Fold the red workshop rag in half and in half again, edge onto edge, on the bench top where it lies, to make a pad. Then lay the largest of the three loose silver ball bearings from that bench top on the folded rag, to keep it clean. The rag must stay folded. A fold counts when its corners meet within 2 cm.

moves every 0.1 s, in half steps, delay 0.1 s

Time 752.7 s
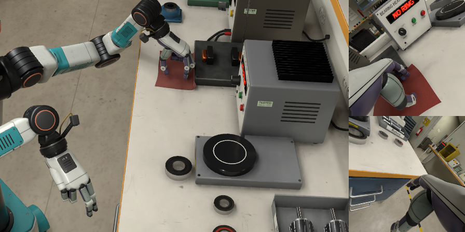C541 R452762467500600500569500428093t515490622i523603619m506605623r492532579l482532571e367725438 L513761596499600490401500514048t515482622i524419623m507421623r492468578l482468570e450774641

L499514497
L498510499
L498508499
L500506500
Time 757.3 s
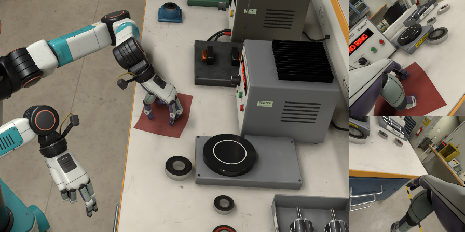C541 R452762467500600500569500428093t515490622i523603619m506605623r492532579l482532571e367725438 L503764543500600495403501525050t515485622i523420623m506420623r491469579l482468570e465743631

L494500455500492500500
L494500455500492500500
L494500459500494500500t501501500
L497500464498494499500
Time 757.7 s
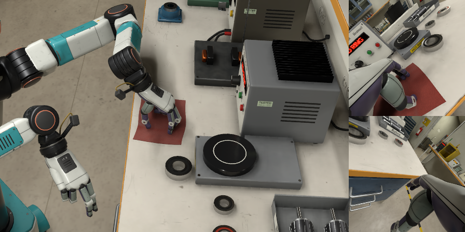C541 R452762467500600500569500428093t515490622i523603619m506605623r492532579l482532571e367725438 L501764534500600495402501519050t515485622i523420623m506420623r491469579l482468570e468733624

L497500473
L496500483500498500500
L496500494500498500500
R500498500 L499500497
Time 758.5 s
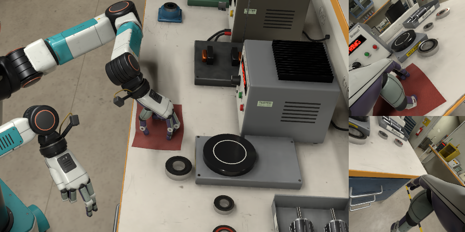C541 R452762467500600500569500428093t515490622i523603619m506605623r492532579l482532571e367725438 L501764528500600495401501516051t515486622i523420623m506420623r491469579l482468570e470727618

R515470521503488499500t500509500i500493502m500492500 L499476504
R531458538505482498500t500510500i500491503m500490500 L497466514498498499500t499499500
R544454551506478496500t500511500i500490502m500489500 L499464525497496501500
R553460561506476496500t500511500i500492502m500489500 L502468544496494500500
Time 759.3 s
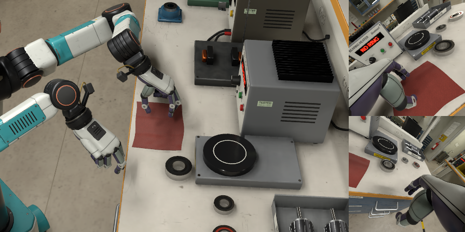C541 R471749487502600507588502452056t515512622i523584623m507582623r492532579l482532571e380721449 L501754543500600490401501511050t515485622i523420623m506420623r491469579l482468570e466734627

R563496569508474497500t500498500i500498500 L501500569495492502500
R562502571506472496500t500499500i500497500 L503510565496492500500
R562508571507472494500i501500500m500498500r500500499e532474555 L501516554497494501500e488534515
R563514569508474495500t501514498i500494500m500492499r500499496l501500498e526458559 L500518534e483536517
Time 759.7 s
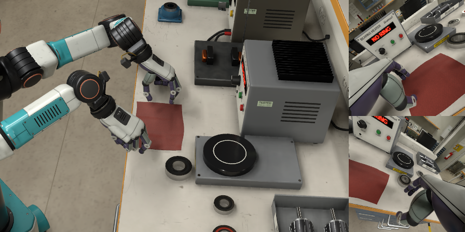C541 R485749503502599513596502471053t515513622i523581623m507581623r492532579l482532571e391723459 L502755557500599486400501505050t515485622i523420623m506420623r491469579l482468570e462748634

R560518566507476494500t500502500i501500500m499500500r500500499l500501500e530478561 L499518519500498500500e490530509
R554530560507476494500t500506499i500498500m500498499l501500500e534512550 L500510506
R545536550506478496500t499495501i500502500m500504501l500500501e534532541
R532532534506484496500m500502500l500500501
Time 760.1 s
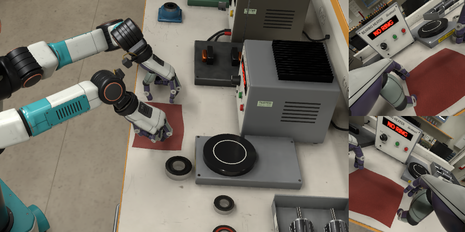C541 R497754517502598519599500490044t516520622i524579623m506577622r492532578l482532570e398719472 L502758561500599486400500504050t515485622i523420623m506420623r491469579l482468570e460755637

R520524521503490497500 L500498500
R507512509t500498500m500501500
R501504503501498498500
hold
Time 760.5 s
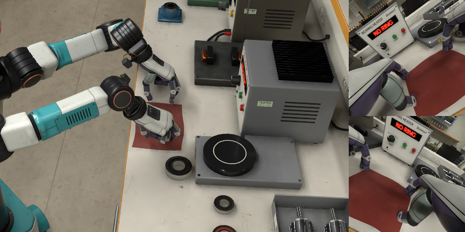C541 R501758521502598521600499496049t515516622i524580623m506580623r492532578l482532570e402725477 L502758561500599486400500504050t515485622i523420623m506420623r491469579l482468570e460755637

hold
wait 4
R497498501
hold
hold
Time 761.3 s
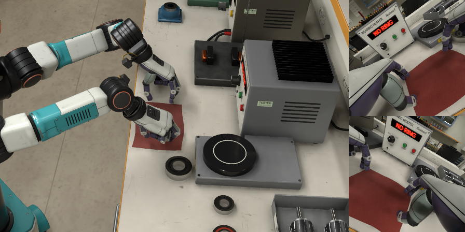C541 R501759521502598521600498497050t515516622i524580623m506580623r492532578l482532570e401725476 L502758561500599486400500504050t515485622i523420623m506420623r491469579l482468570e460755637

R500498500
R501504496 L499504502
R503516493500502500500 L499514504
R503526493 L499522504500502500500
R500526500 L500522500
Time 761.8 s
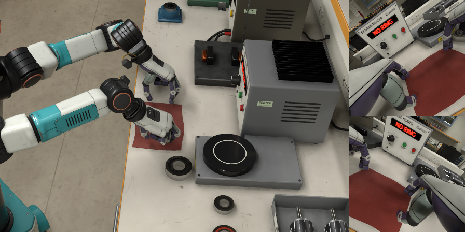C541 R501760520502598521600498496050t515515622i524580623m506580623r492532578l482532570e401726476 L502759561500599486400500504050t515485622i523420623m506420623r491469579l482468570e459756637

R500520504 L499520497
R500516504 L499516497
R499514504 L498512499
L500512500
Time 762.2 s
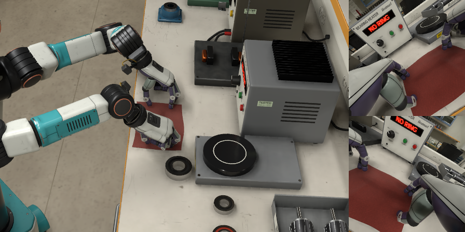C541 R502764520503598521600498496049t515515622i524580623m506579623r492532578l482532570e402728475 L502764561500599486400500505050t515485622i523420623m506420623r491469579l482468570e458759638

Rt500499500m500501500 L500514500499500502500
hold
hold
Rt500503500i500501500m500499500
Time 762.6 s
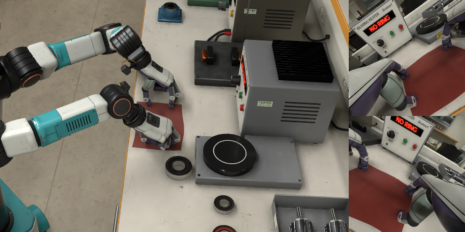C541 R501764520503598521600498496049t515516621i524580623m506580622r492532578l482532570e402728475 L502764561501599486400501504050t515485622i523420623m506419622r491469579l482468570e458759638

Rt501509499i500498500m500496500r500499497l501499498 Lt500501501
R501512503t501516497i499494500m500492499r500499496l502499496 Lt500498500i500504500m500503500
Rt502521495i499492499m500489498r500499496 L500510500t500496500i500506500m500504500
R499510502t501516496i499492499m499489498r500499496l502500496
Rt501512497i500491499m499488499r500499496l501499496 L500508500i500505500
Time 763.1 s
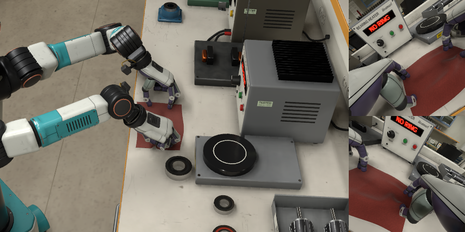C541 R502764520504598521600497496026t516533618i523574623m507574621r492531575l483531566e402728475 L502764561500599486400501504046t515483622i523424623m507420622r491469579l482468570e458759638

Ri500493499r500499496l501499496 Li500504500m500504500
Rt500506499i500493499m500492500r500499496l501499496 Li500504500
Rt500505499i500495499m500494500r500499496l501500496 L500508500t500498500i500504500
R499510502t500505499i500495499m500495500r500499496 Lt500496500i500504500m500504500
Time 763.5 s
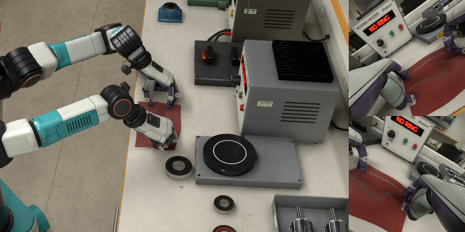C541 R502765520504598521600497496006t517543616i523565622m506563619r492529570l483530561e402728475 L502764561500599486400501505041t515482622i523429623m507422622r491469579l482468570e458759638

Rt500505499i500495499m500496500r500499496l500500498 Li500504500
Rm500497500r500500496l500501498 Lt500496500i500504500m499503501
R500500500500500500500t500503500i500497500m500497501r500500496 L500500500500500500500t500496500i500504500m499503501
Rt500503500i500497500m500497501 Lt500496500i500504500m499503501
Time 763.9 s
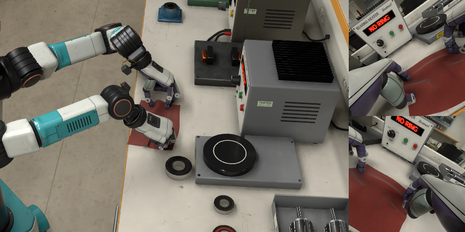C541 R502765521503598521600497496000t517548615i523559621m506557618r492529566l483531558e402728475 L502764561500599486400501505034t515478622i523435623m507425622r491469579l482468570e458759638

R500500500t500504499i499497500r499500497 Lt500496500i500504499m500505500
Rt500505499i499496500m500497500 Lt500496500i500504499m500505500
Rt500505498i499495499m500496499 Lt500496500i500503499m500505500
Lt500501500i500494501m500502500
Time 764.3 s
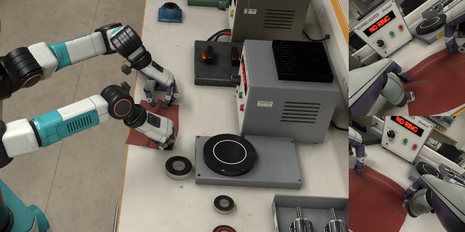C541 R502765520504598521600497496000t517549616i522558622m506555619r492529564l483531557e402728475 L502764561501599486400501505024t515473622i523440622m506430623r491469579l482468570e458759638

R499508502t500501499i500497499m500499500r500500502l500500502 L500510500t500501500i500491501
R499512502t499492503i501501501m500504502r500501506l500500508 L501516498
Rt499486505i501504501m500508503r500502513l500501512 Lt500501500
Rt498491505i501506501m500506504r499502511l500502512 L500512500t500499501i500502500
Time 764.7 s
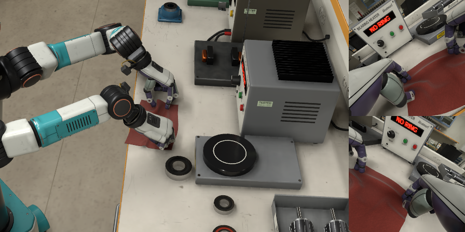C541 R502765521504598521600497496000t516545618i523558622m506555619r492529569l482531561e402728475 L502764561502599486400502504027t515473621i523432623m506431622r491469579l482468570e458759638

Rt499499503i501501500m500503504 L500510500t500496501i500505500m500503501
Ri500496499
Rt499502501i500496499m500501503 Lt500495500i500505499m500504500
R501514503t499503500i500499500m500500502l500500501 Lt500495500i500505499m500505500
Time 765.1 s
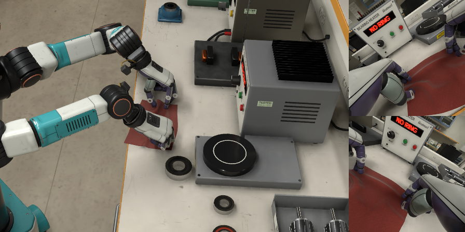C541 R502764521504598521600496496001t516541622i524559622m506554621r491531579l482532570e402728475 L502764561501599486400502505021t515471622i523436623m506433623r491469579l482468570e458759638

R501514503t499504500m500499502 L500510500t500495499
R499512502m500499502 L500508500t499496500m500504500
Rt500504500i500498499m500504501 Lt499496500m500504500
Rt500504500i500495499m500504501 L500508500
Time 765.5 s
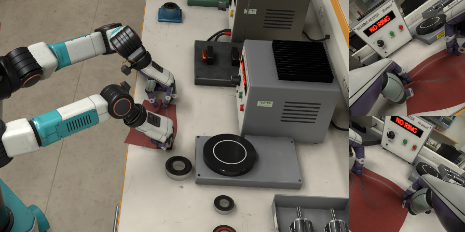C541 R502764520505598521600496496000t515543622i524559622m506553622r491531579l482532570e402728475 L502764561501599486400502505011t515465622i523440622m507438622r491469579l482468570e458759638

R499512502i500497499 Lt500496500m500503501
Rt500503500i500502501m500503502 Lt500496500m500503501
Ri500501500 L500510500t500496500m500503501
Ri500497499 L500510500t500496500m500504500
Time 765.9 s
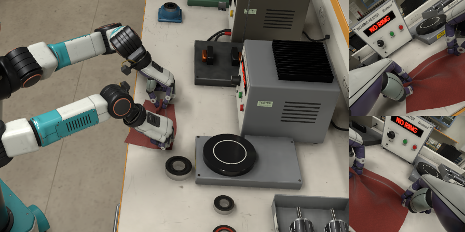C541 R502764521504598521600497496000t515546623i524557622m506554622r491531579l482532570e402728475 L502764561501599486400502505005t515461622i523440622m507443622r491469579l482468570e458759638

R502510501 Lt500496500i500495501m500504501
Ri500502501 Lt500496500
R502512501 Lt500495500m500498501
Ri499501500 Lt500494499
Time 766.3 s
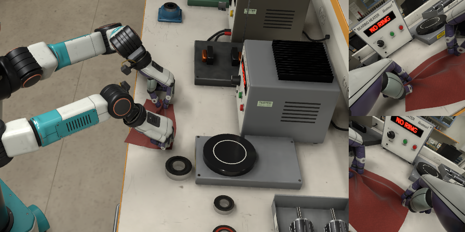C541 R502764521504598521600497496000t515546623i524557622m506554622r491531579l482532570e402728475 L502764561501599486400502505003t515459623i523436623m507446623r491469579l482468570e458759638

Ri500496499 Lt500493499
Ri500496499 L502510501t500492496i500504499m499505498r500500498
Ri500502500 Lt501485492i499508498m499509496r500501496l501501497
Ri499500500 Lt502479488i499511497m499513494l501501496
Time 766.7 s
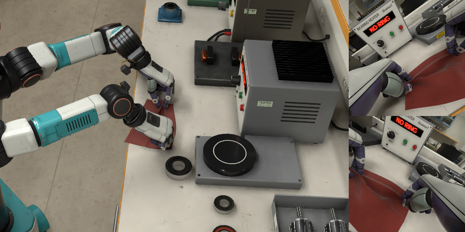C541 R502764521504598521600497496000t515546623i524556621m506554622r491531579l482532570e402728475 L502764561501599486400502505000t516456623i523438623m506445623r491469578l482468570e458759638

Ri500496499 Li499508498m499512495r500501496l502501496
Ri500502501 Lt502480490r500501496l502500496
Ri500501500 L500508500r500501496l501500496
Ri499498499 Lr500501496l501501496
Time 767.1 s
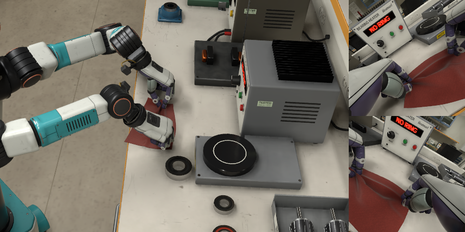C541 R502764521504598521600497496000t515546623i524557622m506554622r491531579l482532570e402728475 L502764561501599486400502505000t516455622i523442622m506446622r491470574l483469564e458759638

Lr500501496l500501496
Ri500502501 Lr500501496l501500496
Ri500504501 Lr500501496
Lr500501496l500500498
Ri500499500 Lr500500496
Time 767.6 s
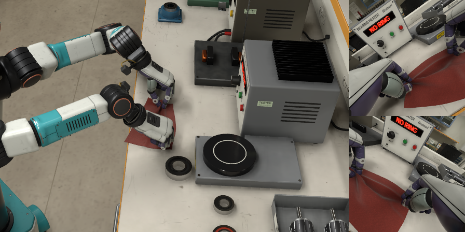C541 R502764521504598521600497496000t515546623i524559622m506554622r491531579l482532570e402728475 L502764561501599486400502505000t516455622i523442622m506446622r492472568l484469558e458759638

Ri500496499 L500510500l500500499
Ri500495499 Lr500500497
Ri500496499 Lr500500497
Ri500496499
Ri500495498 Lr500499498
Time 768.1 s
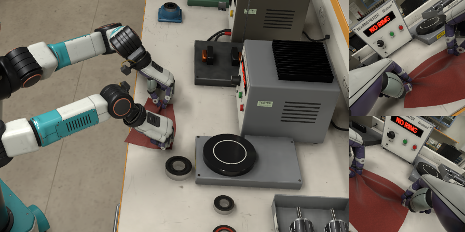C541 R502764521504598521600497496000t515546623i524555621m506554622r491531579l482532570e402728475 L502764561501599486400502505000t516455622i523442622m506446622r492472565l483469556e458759638

Ri500495498 Lr500499498
Ri499494498
Rt501509496i498496499m500499500r500500498l501500500
Rt502517492i497493498m500495498r501499496l501499497
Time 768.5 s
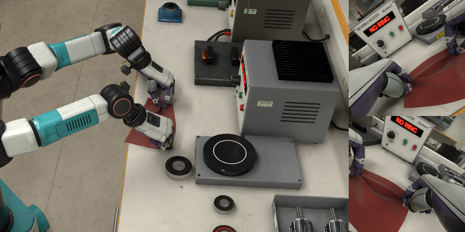C541 R502764521504598521600497496000t515546623i525552620m506554622r491531579l482532570e402728475 L502764561501599486400502505000t516455622i523442622m506446622r492471564l483469556e458759638

Rt503524488i496490496m500492496l502499496 L501508503
R499510502r500499496
Rr500499496l502500496
Rr500499496l501499496
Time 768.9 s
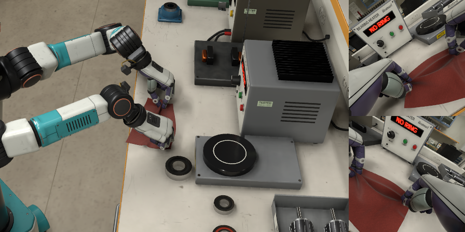C541 R502764521504598521600497496000t515548622i524552620m506553621r492530575l483531566e402728475 L502764561501599486400502505000t516455622i523442622m506446622r492471564l483469556e458759638

Rr500499496l501499496
Rr500499496l501499496
Rr500499496l501500497
R501506503492500503500r500499496l500500497
R503504503487500506500t503521489
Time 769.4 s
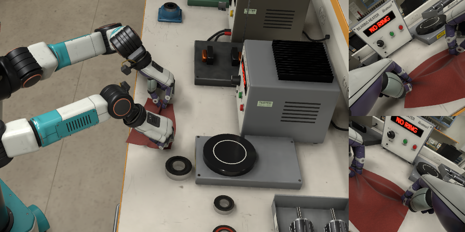C541 R502764521504598521600497496000t515548622i524553621m506553621r492529570l484530560e402728475 L502764561501599486400502505000t516455622i523442622m506446622r492471564l483469556e458759638

R503504503490500505500t502510494i499497499m499499499r500500499l500500502
Rt501487499i502513502m500514501r500500503l500501505 L500508500
R500504500t500470500i502522503m501525502r499503507l499502510
Rt500469501i500524502m500524502r499503506l499501507
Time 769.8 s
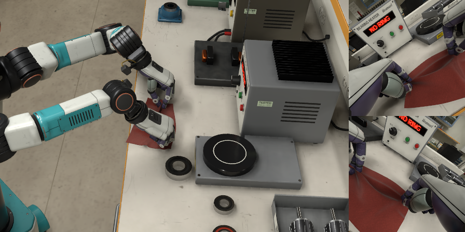C541 R502764521502599514600499496000t515547621i524555621m506556621r492528569l483530560e403726479 L502764561501599486400502505000t516455622i523442622m506446622r492471564l483469556e458759638

Rt499473500i499516500m500523501r499502505
Rt500480499m500518500r500501503l500501502
Rm500516501l500501502
Rt500489500i499499500m500508501l500501503
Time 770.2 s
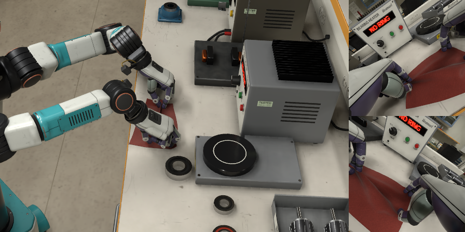C541 R502764521502599514600499496047t515518621i524579623m506580622r491531577l482531567e403726478 L502764561501599486400502505000t516455622i523442622m506446622r492471564l483469556e458759638

Rt500506500i499495500m500495501r500500499l501500501
Rt501519499i499491500m499488500r500499496l501499497
Rt501524497i499490499m499485498l502499496
Rr500499496l502499496
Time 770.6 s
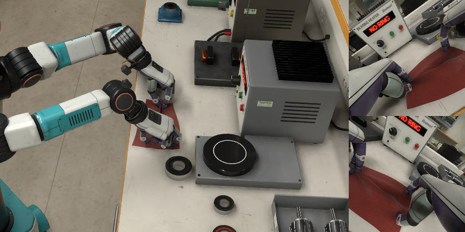C541 R502764521502599514600499496046t516517621i523575623m507581622r491531577l482532568e403726478 L502764561501599486400502505000t516455622i523442622m506446622r492471564l483469556e458759638

Rt500507498i500496499m500494499r500499496l502500496
Rt500502500i500497500m500497500r500499496l501499496
R500500500500500500500t500499501i500496500m500496501r500499496l501499496
Rt499498501i500498500m500498501l501500497
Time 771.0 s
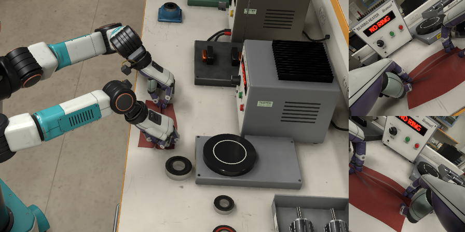C541 R502764521502599514600499496021t516533618i523567622m506570620r492530572l484531562e403726478 L502764561501599486400502505000t516455622i523442622m506446622r492471564l483469556e458759638

R502502501t499493502i501504501m500503502r500500499l500500501
R504502501501500498500t499484503i501514502m500513502r500501503l500501505
Rt499478502i501521501m500519502r500502507l499502510
Rt500481501i500517500m500519501r499502507l499502508
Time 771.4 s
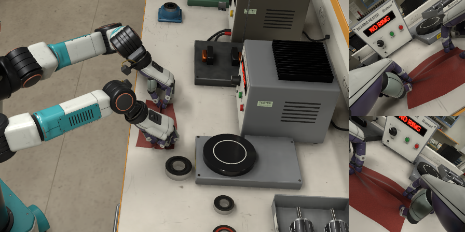C541 R502764521503599514600498496030t515526621i523571623m506570621r492530571l484530562e403726478 L502764561501599486400502505000t516455622i523442622m506446622r492471564l483469556e458759638

Rt500484500m500515500r500501503
Rt500488500m500509500r500500501l499501502
Rt499489500l500501502
Rt499499500i500501500m500497500
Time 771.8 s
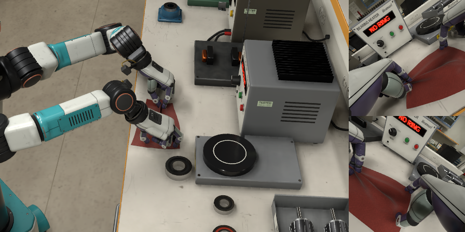C541 R503764521503599514600498496065t516509621i523587623m506591623r492531578l482532569e403726478 L502764561501599486400502505000t516455622i523442622m506446622r492471564l483469556e458759638

Rt500510500i500497500m500491500r500499496l501500498
Rt500520499i500492501m500487499l501499496
Rt501522498i499491501m500488499r500499496
Rt501517497i499492500m500490499r500499496l501499496
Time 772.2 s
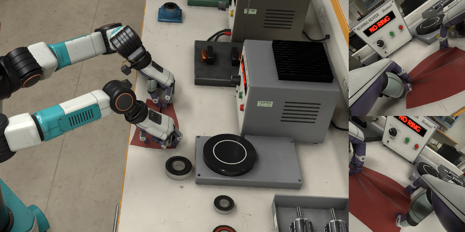C541 R502764521503599515600498496056t516514622i523584623m506585623r492531576l483532568e403726478 L502764561501599486400502505000t516455622i523442622m506446622r492471564l483469556e458759638

Rt500505499i500497500m500495500r500499496l501500496
Rt499496501i500500499m500499501r500499496l501500496
Rt499492502r500499496l501500496
R500494500i501501499r500499496l501500496
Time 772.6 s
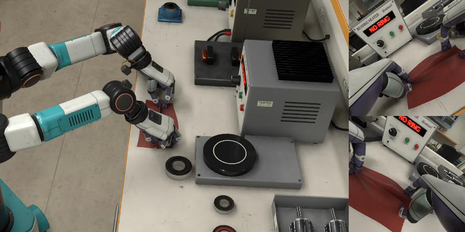C541 R502764521503599514600497496035t516528620i523578624m506577622r492530572l483531563e403726478 L502764561501599486400502505000t516455622i523442622m506446622r492471564l483469556e458759638

R500484500t500500501i501496499m500496500l500500499
R500474500t500501500i501497500m500497500l500500501
R500468500498500499500t500497500i500500501m500500501r500501503l500500504
R500474500499500497500t500493500i500504500m500505500r500500505l500500504
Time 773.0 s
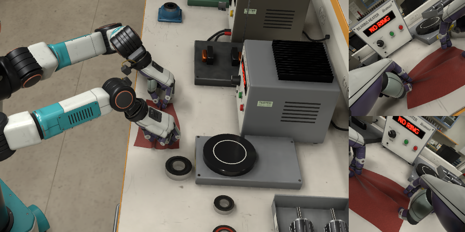C541 R502761521503599514600498496037t515523622i524575622m506575622r492529569l483531560e403725479 L502764561501599486400502505000t516455622i523442622m506446622r492471564l483469556e458759638

R499482502t500492500i500504500m500505500r499502508l499501509
hold
R502496501l499501506
Rr500501501
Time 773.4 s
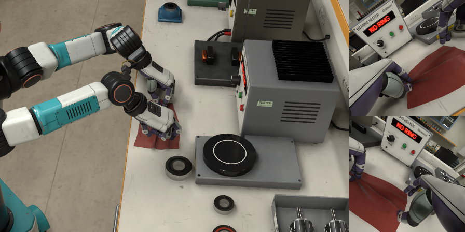C541 R502757521504599514600496496049t515516621i524579623m506579623r491530577l482532568e402723479 L502764561501599486400502505000t516455622i523442622m506446622r492471564l483469556e458759638

hold
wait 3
R500502500
hold
hold
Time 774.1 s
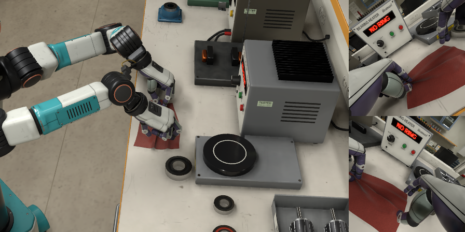C541 R502757521504599514600497496050t515515621i524580623m506580623r491531578l482532570e402723480 L502764561501599486400502505000t516455622i523442622m506446622r492471564l483469556e458759638

R502500501t500498500
R499508502499500502500t500502500i500496500m500497500
R496522505499500504500m500496500
R496526505499500504500
R499522504t500503500
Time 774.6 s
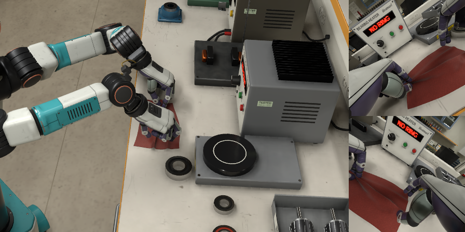C541 R502759521503599513600498496046t515516621i524577623m506577623r491531578l482532570e402724480 L502764561501599486400502505000t516455622i523442622m506446622r492471564l483469556e458759638

R501514503
R501510503t500500501i500499500m500499500
R499508502t500507499i499495499m500495499r500499497l501500499
R499510502t500501500i500499500m500500501r500500499l500501501
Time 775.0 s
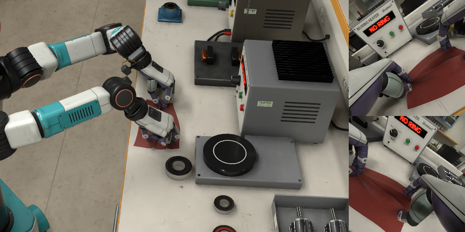C541 R502763522502599513600499496043t515518622i524576623m506576623r491531578l482532570e403725479 L502764561501599486400502505000t516455622i523442622m506446622r492471564l483469556e458759638

Rt500505499i500497500m500498500
Rt500498501i500502501m500503501r500500501
R500502500i500502500
hold
